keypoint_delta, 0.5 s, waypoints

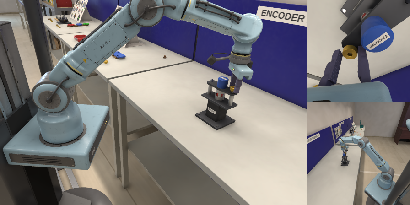R 300 327 707, 0 100 0, -2 0 100, 33. Base. Camera 497, 2 50 86, 100 -3 0

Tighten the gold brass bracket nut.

R485499491544500532460500468
